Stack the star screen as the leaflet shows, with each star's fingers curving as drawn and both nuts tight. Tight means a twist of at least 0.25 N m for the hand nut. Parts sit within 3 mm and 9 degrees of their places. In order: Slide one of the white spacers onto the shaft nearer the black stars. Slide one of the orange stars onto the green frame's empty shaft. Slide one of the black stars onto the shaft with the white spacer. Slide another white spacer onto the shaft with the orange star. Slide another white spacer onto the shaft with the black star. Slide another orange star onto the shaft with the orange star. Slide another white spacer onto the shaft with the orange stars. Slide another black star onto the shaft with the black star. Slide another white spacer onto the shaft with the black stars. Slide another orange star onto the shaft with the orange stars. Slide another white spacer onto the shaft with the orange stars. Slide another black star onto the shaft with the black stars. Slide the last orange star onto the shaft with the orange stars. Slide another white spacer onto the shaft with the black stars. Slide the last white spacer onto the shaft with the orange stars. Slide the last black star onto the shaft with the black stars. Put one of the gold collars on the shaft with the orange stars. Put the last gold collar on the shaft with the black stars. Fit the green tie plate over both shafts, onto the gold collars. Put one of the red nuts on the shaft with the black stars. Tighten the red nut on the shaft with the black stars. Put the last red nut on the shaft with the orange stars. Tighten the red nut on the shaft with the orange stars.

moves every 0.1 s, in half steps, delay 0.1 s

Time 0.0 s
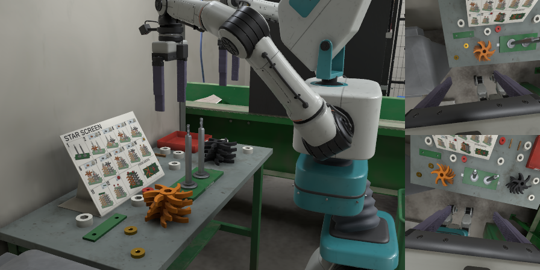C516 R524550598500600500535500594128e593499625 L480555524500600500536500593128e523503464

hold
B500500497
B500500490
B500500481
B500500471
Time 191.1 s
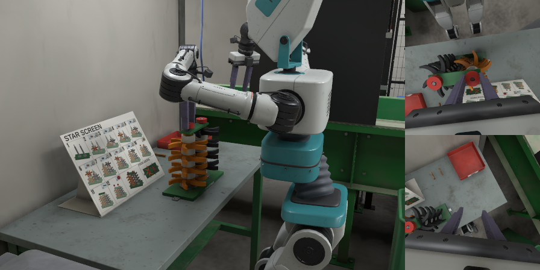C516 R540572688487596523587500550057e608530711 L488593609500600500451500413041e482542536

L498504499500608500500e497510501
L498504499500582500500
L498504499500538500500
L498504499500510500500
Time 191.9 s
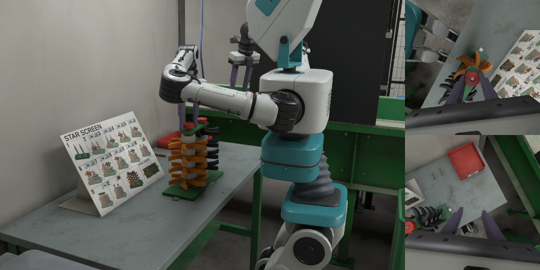C516 R540572688487596523587500550057e608530711 L488593609500600500404500473041e481543536

hold
hold
hold
hold
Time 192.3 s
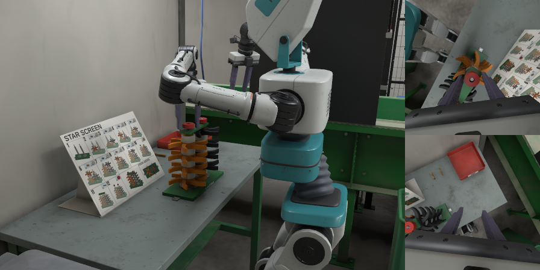C516 R539572688487597523587500550057e608530711 L488594609500600500404500473058e481544536

L500500500500476500500
L500500500500434500500e503488499
L500500500500406500500
L500500500500398500500
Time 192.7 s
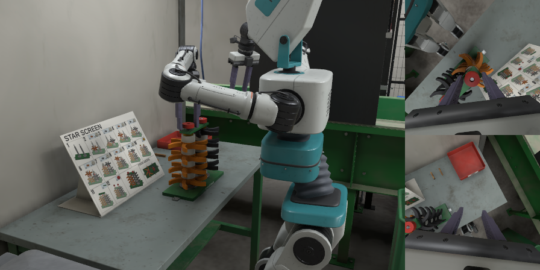C516 R539572688487596523587500550057e608530711 L488593609500600500418500443058e482542536

L499500502500398500500e504484499
L499500502500398500500
L500500500500398500500
L500500500500398500500e505482493
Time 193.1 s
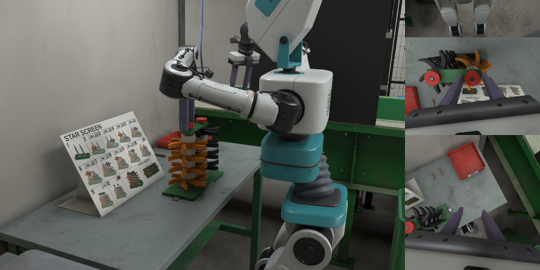C516 R539572688487596523587500550057e608530711 L488594609500600500482500402058e482540536

L500500500500396500500
L500500500500396500500
L500500500500398500500e506482496
L501500498501398498500
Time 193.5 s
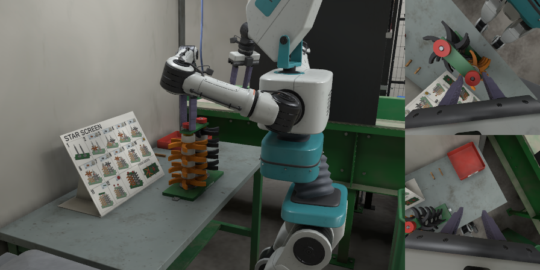C516 R539572688487596523587500550057e608530711 L488594609500600500558500418058e483536535

L502500501501398498500e507480498
L500500500498398499500
L499498502500398500500
L500500500500398500500e509478499
